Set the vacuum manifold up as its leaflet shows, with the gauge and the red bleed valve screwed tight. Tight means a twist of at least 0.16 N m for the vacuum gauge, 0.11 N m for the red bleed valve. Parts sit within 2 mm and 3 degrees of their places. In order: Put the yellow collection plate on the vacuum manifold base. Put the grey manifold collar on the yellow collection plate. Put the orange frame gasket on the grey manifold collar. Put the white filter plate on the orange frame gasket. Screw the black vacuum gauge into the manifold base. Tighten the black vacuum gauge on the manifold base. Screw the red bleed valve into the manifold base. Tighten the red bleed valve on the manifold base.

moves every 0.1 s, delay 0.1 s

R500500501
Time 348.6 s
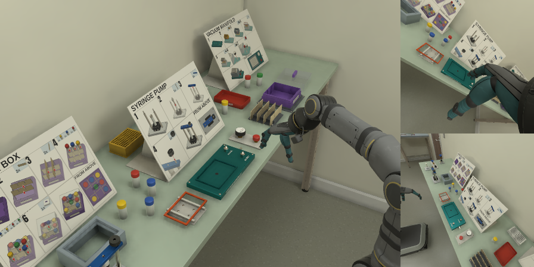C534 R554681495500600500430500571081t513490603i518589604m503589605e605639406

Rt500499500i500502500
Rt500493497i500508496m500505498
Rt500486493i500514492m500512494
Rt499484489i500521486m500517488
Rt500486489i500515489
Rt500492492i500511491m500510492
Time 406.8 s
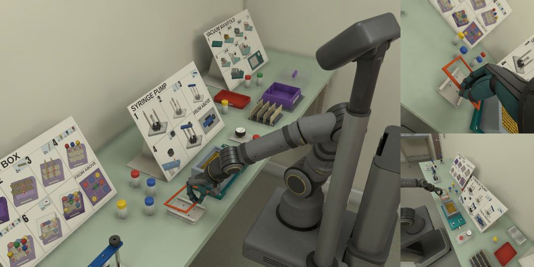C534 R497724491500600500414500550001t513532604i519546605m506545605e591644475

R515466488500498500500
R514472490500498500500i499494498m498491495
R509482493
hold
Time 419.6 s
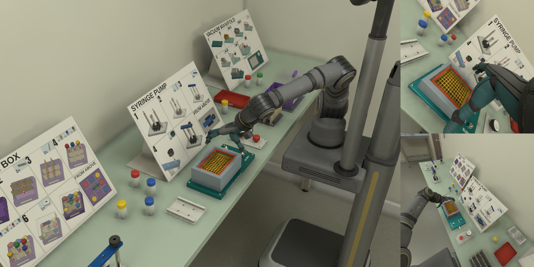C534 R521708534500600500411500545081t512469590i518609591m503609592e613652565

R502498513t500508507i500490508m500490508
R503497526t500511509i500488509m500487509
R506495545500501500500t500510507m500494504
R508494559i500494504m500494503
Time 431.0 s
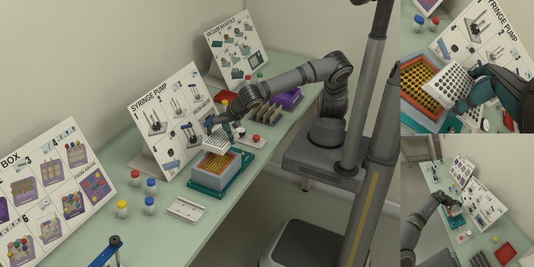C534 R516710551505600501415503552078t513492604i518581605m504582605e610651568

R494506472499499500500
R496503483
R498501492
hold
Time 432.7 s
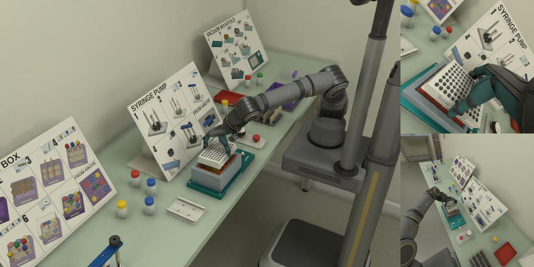C534 R513713539505600501414504551078t513492604i518581605m504582605e607658560

R500512501
R500510501
R500509501t501515503m499495500
R500507501499500500500
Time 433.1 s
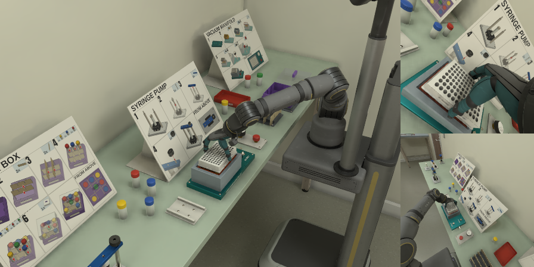C534 R514717539505600502415503552078t513492604i518581605m504582605e607659559

R499504500
R499502500
R499501500499500501500
R499501501
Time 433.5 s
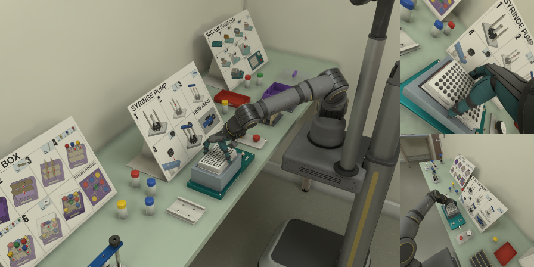C534 R514719539505600501415503552078t513492604i517581605m503582605e606660559

R499501502499500501500
R498501503499500501500
R498501503499500501500
R500501502500500502500
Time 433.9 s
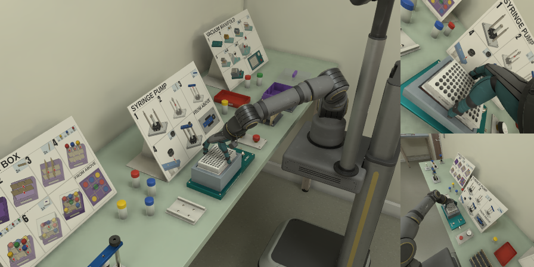C534 R513719539504600500415503552078t513492604i517582605m503582605e607660559

R501501501501500503500
hold
hold
Rt499515503i500490501
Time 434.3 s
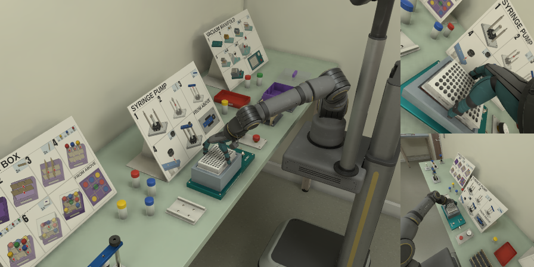C534 R513720539501600500414501552078t513491604i518581605m503582605e608659558

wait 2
Rt500511503i500493501m500496501
Rt500504501i500498500m500499500
R500499501t501500500i500501500m500501500
R500496501t500499499i500501500
R500487501t500498499i500501500m500502500
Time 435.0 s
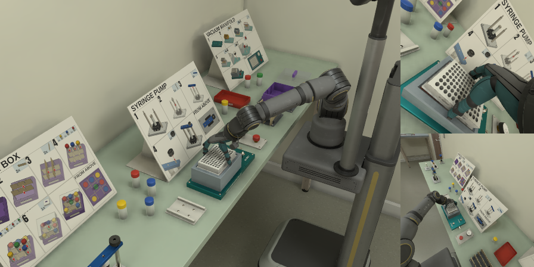C534 R513720539501600501414500552081t513490603i518583605m503583605e608659558

R500475501t500498498i500502500m500502500
R500467502t500494497i500506499m500507499
R500465502i500509497m500509498
R500473502t500497499
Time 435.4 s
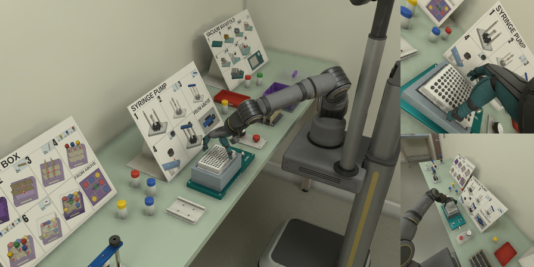C534 R513713539501600501414500552081t513486601i518588604m503588605e608658559

Rt500501501
R500493501
hold
hold
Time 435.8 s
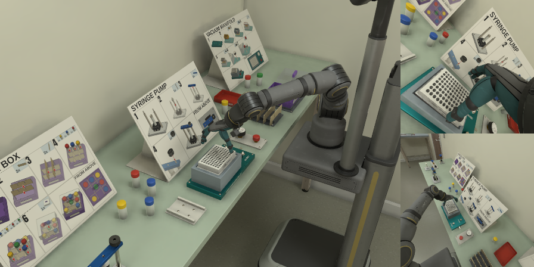C534 R513708539501600501414500552081t513486601i518593602m503593603e608657560

hold
R502499512500492500500t500503501i500498501m501497501
R506498523500483500500t500508503i500492503m501492502e513475526
R510496540500471500500t500511503i500489503m500488502e520461549
R514496552500462500500t499510502i500490502m500490501
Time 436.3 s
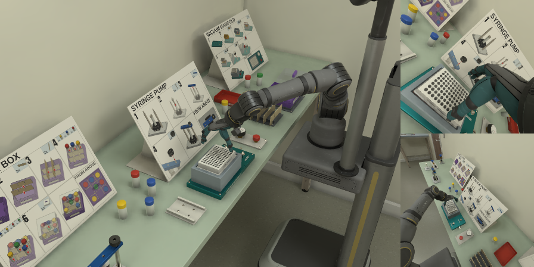C534 R513707540501600501413500549081t513487602i518592602m503592604e610655563

R517498559499455500500i500492501m500489500
R519500562499451500500i500493500m500495500
R521503562499450499500t500504500i500494500m500495500
R523505562500450500500t500504500
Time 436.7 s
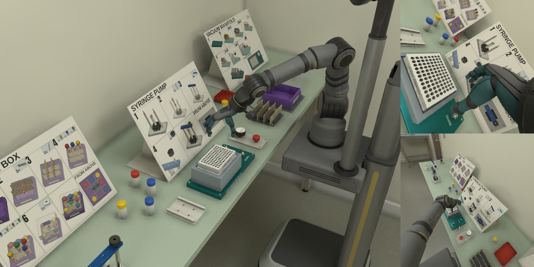C534 R518706557500600501400500505067t512499605i518578605m504577605e616642586

R525508561500450500500t500504500
R526512560500450500500t500501500i500498500e508506573
R528518558500450500500t500505500i500495500m500498499e503515576
R530525554499449500500t501500500i500499500m500499500e498524578
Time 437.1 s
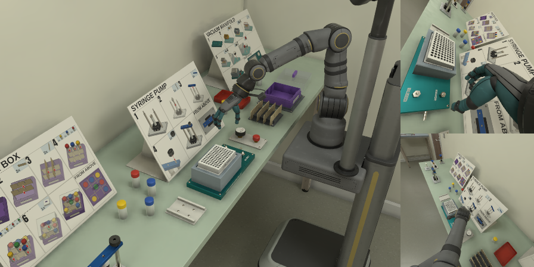C534 R525708576500600501411500454059t512503605i518574605m504575605e619640611

R531529551499449499500t500501500i500502500m500501500e494532577
R530532548499451499500
R526530541500457499500m500501500
R520526533500465500500
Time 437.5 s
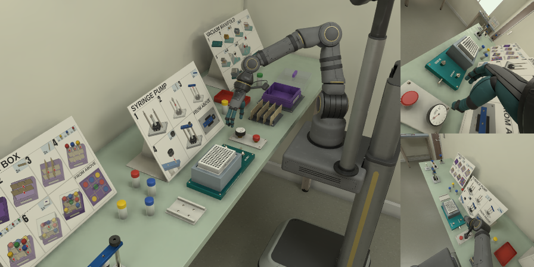C534 R534716592500600500447500415058t513504605i518574605m504574605e619648635

R513517522501477500500
hold
R503503505501495499500
hold
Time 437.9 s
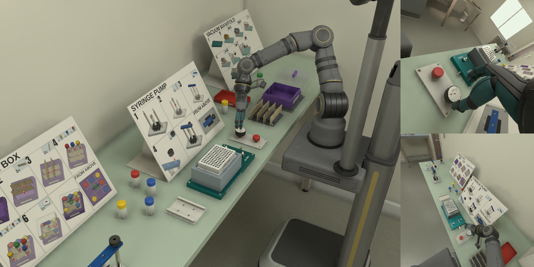C534 R539723601500600500475500403058t513504605i518575605m504575605e616655645

R500500501
R500500501500500500500
hold
R500501500
R499507500
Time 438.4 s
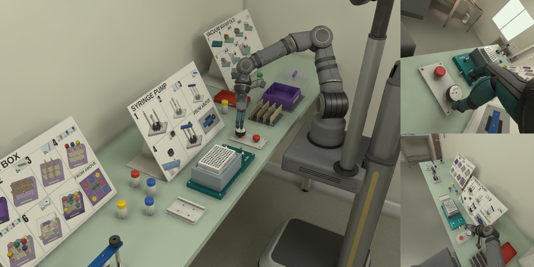C534 R539723601500600500476500403058t513504605i518575605m504575605e616656645

R499515499
R499521499
R499523499
R500521500
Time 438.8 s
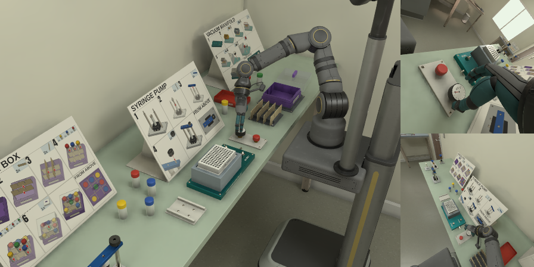C534 R539728600500600500476500403058t513504605i518575605m504575605e615657646

R500518500
R500512500
R500507500
hold
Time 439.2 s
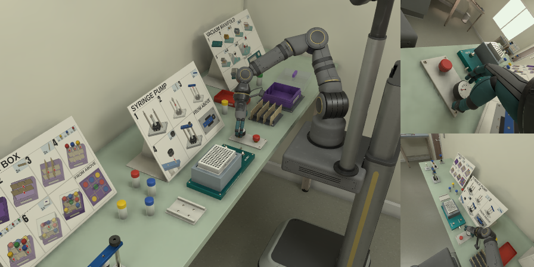C534 R539733600500600500476500403058t513504605i518575605m504575605e613658647

hold
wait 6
Rt500504500i500494500m500495500
hold
Ri500494500m500495500
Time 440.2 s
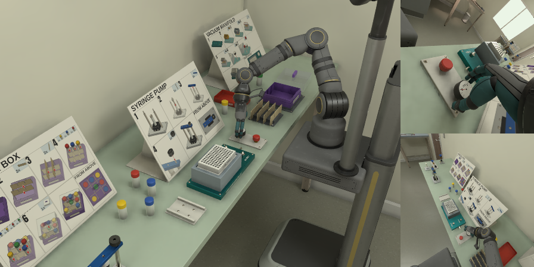C534 R539733600500600500476500403056t513505605i518573605m504574605e612658647

Rt500504500i500495500m500495500
Ri500495500m500495500
Rt500504500i500495500m500495500
Rt500504500i500495500m500495500
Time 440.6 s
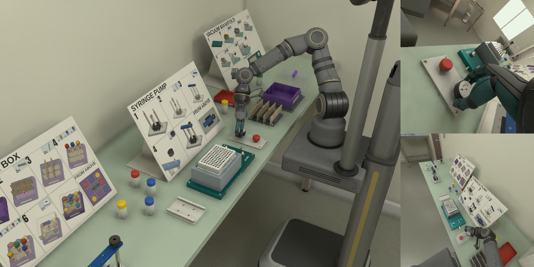C534 R539733600500600500476500403044t513510605i518566605m504567605e612658647

Rt500504500i500495500m500495500
Rt500504500i500501500m500498500
Rt500503500i500499500
Rt500507499i500495499m500498499
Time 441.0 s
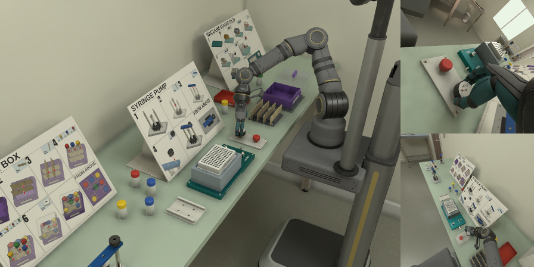C534 R539733600500600500476500403038t513512605i518563605m504563605e612658647

Rt501512498i500491499m500496499
hold
Rt501513498i499491499m500494499
R500499500i499491498
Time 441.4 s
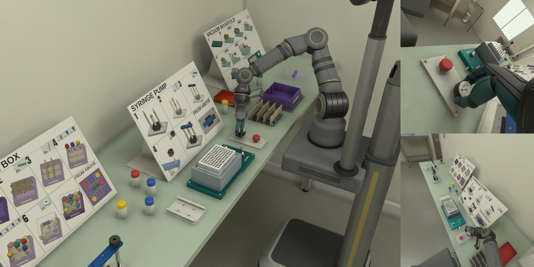C534 R539733600500600500476500403036t513514605i518562606m503563605e612658647

R500498500
R500492500
R500484501
R500476501
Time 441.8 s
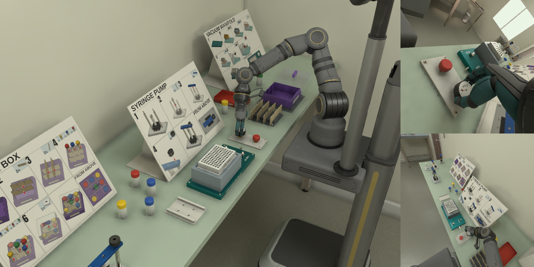C534 R539732600500600500476500403036t513514605i518562605m503562605e613658647

R500472501
R500475500
R500483500
hold
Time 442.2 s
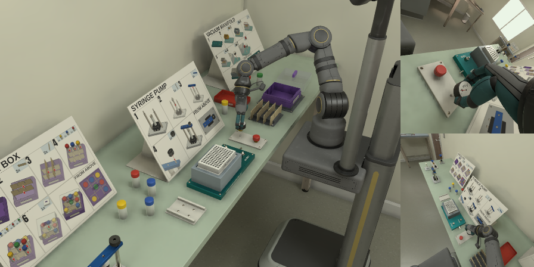C534 R539726600500600500476500403036t513514605i518562605m503562605e615656645

hold
hold
hold
R498490497500490500500
R495481493500480500500
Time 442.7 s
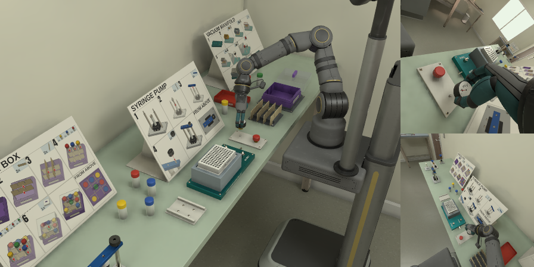C534 R539723600500600500476500403036t513514605i518562605m503562605e615656645

R492473487500469500500
R490471483500464500500t499513498
R487473478500461500500
R485477474500460500500
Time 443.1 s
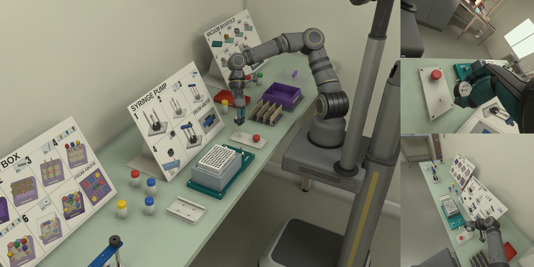C534 R537716596500600500507500400036t513514605i518562605m503563605e608658645

R483485471500460500500
R482493468500460500500
R482502468500460500500
R482509468500460500500
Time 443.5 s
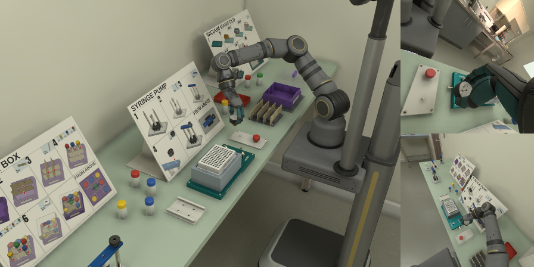C534 R532711587500600500548500412036t512514605i518561605m503563605e591664640

R483516469500460500500
R484520471500460500500t502513498
R487521475500464500500
R489519480501469500500
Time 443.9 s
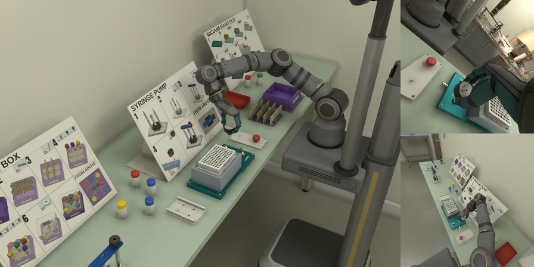C534 R526716578500600500580500440036t512514605i518561605m503563605e575672628

R493514486501477500500
R496510491500485500500
R498505495500492501500
hold
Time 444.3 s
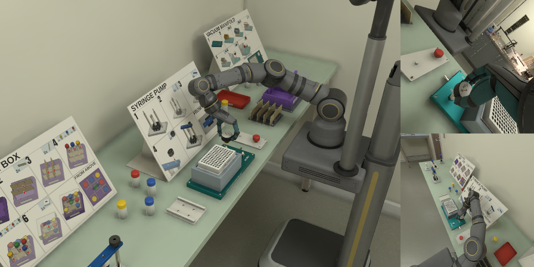C534 R524721573501600500592499462036t513514605i518561605m503562605e567679617

hold
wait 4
R501499502
hold
hold
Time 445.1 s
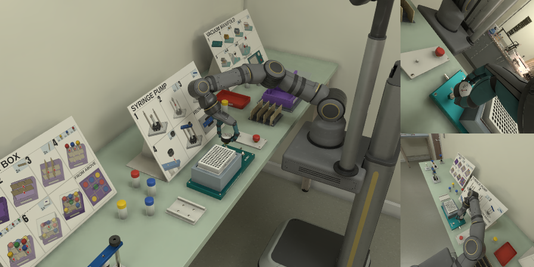C534 R524721573500600500593500463036t513514605i518561605m503562605e567679616

hold
hold
R500504500
R500509499
R499511498
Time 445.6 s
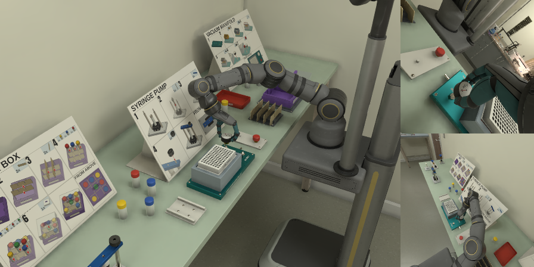C534 R524721573500600500593500463036t513514605i518561605m503562605e567679616

R500509499
R500507500
R501506501
R500506501
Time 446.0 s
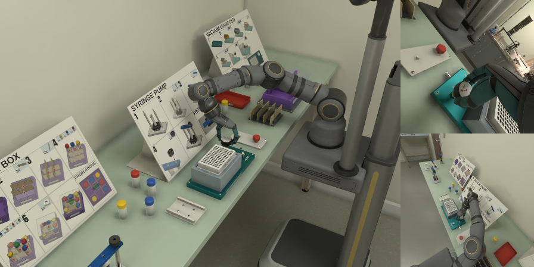C534 R524725572500600500593500463036t513514605i518561605m503562605e567680616

R500505501
hold
hold
hold
R501501500500520500500
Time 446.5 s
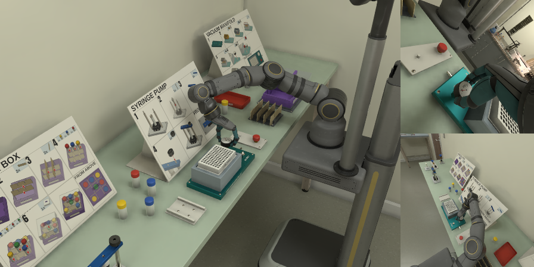C534 R523726572500600500593500463036t513514605i518561605m503562605e566681617

R501501500500541500500
R501501500500560500500e527481548
R500500500499568500500t499513498
R500500500499571500500
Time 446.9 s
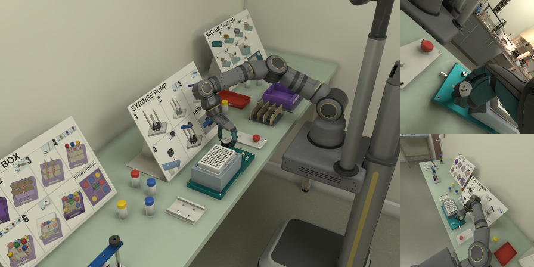C534 R524726572499600501572501430036t513514605i518561605m503562605e570677624

R500500500499572500500
R500500500499572500500
R500500500499572500500
R500500500498571500500t502513498
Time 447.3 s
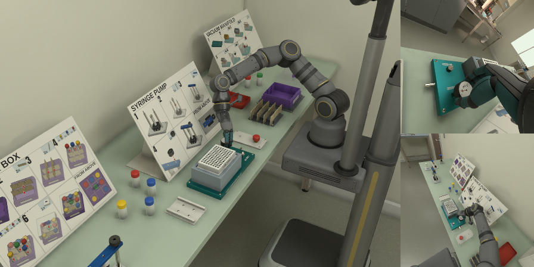C534 R524726572500600501505501400036t511514605i518561605m503562605e584667636

R500500500499571500500
R500501501499571500500
R500502501500570500500
R500502501500563500500
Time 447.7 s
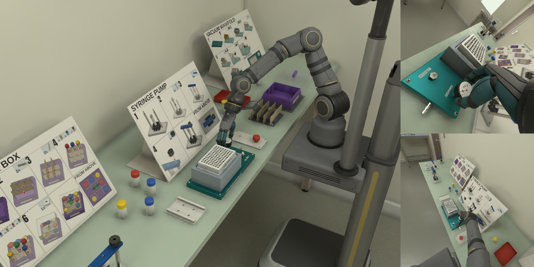C534 R523726571501600501435501424036t511514605i518561605m503563605e600650628

R500501502500555501500
R500500501500549501500
R500500501499547501500
R500500501500547500500
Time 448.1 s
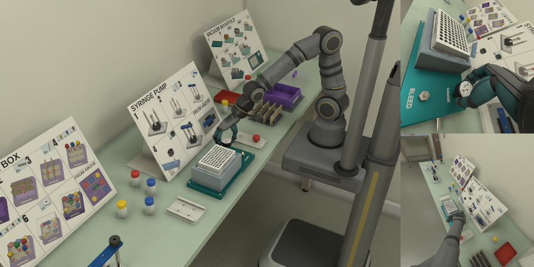C534 R523727571501600500405501468035t511514604i518562605m503563605e611641605

R500500501500549501500t504512498m501493498
R499500502501555501500
R499500502502562501500e471509487
R498499502502567501500
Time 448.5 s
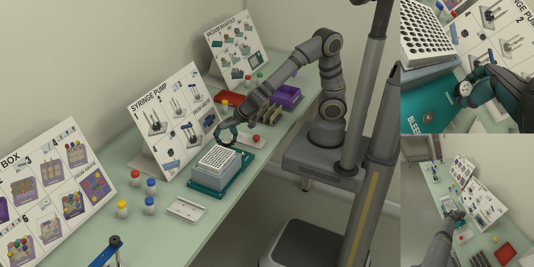C534 R523726571501600499402502519035t512515604i518563605m503564605e610641601

R499500501502570501500
R499500501502571500500
R500500502502571500500
R500500502501571499500
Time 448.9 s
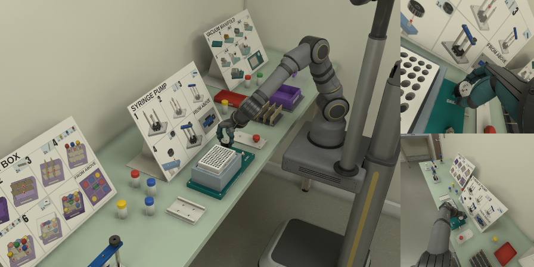C534 R522726572500600498446501584036t512514604i518562605m504563605e598646596

R500500502501571499500
R500500502501571499500
R501500502501568499500
R501500501501551499500
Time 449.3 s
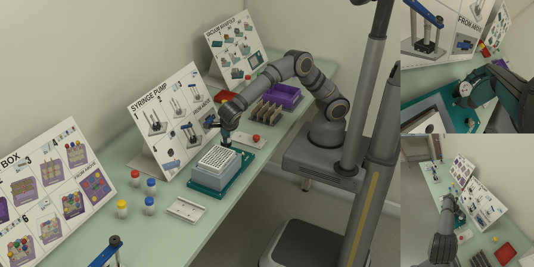C534 R522726572499600499518501598036t512514604i518562605m504563605e584656590

R501500501501531499500
hold
R500500500
hold
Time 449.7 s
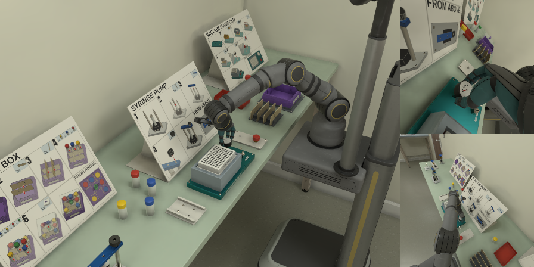C534 R522726572499600500552501586036t512514604i518562605m504563605e578663588

hold
R500498500t503510499i499493499m500495499
R500497500t501504500i500497500m500498500
Rt500499500i500501500m500501500
R500498501500497499500t500499500
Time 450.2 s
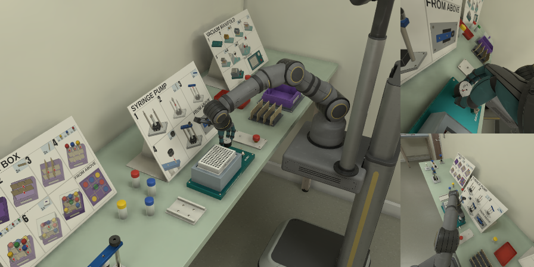C534 R522726572499600500552500585036t513514605i518562605m503563606e577663587

R500499500500479500500t500498500i500501500m500501500
R500499500500459500500t500497500i500502500m500502500e518478507
R500499499500441500500t500495500i500506500m500505500
R500499500500433500500t500494500i500509500m500508500
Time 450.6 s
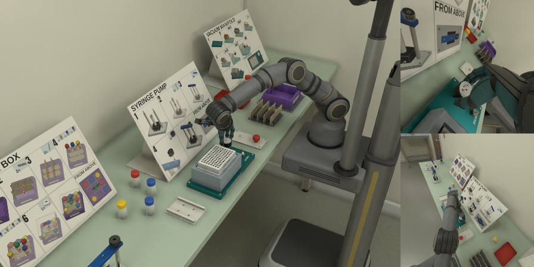C534 R522726572500600500538500592041t512512605i518565605m503566606e579661588

R500499499500430500500i500507500m500506500
R501499499500430500500i500503500
R502499499500430500500
R502499499500429500500
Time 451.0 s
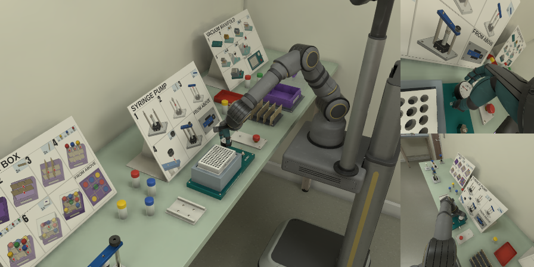C534 R522726572500600499468501595054t512506605i518573606m503573606e591650593

R503499500500429500500
R503499500500430501500
R503499501500437501500
R502499500499444501500
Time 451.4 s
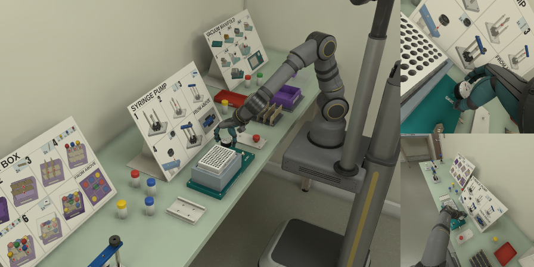C534 R523726571501600500412501547054t512506605i518573606m503573606e606642598

R501499501499450500500
R499499501499454501500
R499498502499457501500
R498498502499460502500
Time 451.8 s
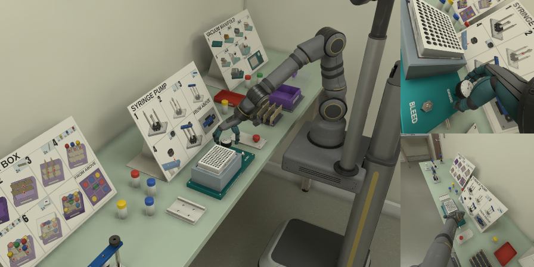C534 R524726571502600500400502491054t512506605i518573606m503573606e612640601

R498499502499457501500e486505527
R499499502499449501500
R499498501499440501500
R500496501498434501500
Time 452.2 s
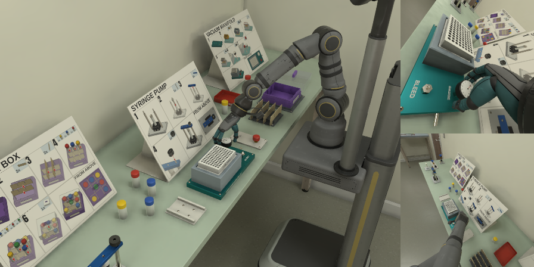C534 R524727571501600501414502448054t512506605i518573606m503573606e609641607

R500496502498430501500
R500497503498429500500
R500499504499429500500
R500501504500429500500
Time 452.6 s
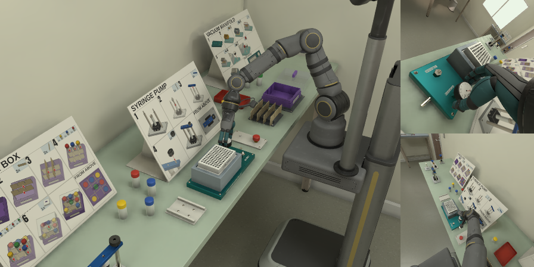C534 R524726571500600500469500405054t512506605i518573606m503573606e597650624

R500502504500429500500
R499502504501429499500
R499502504501429499500
R499501503501430499500
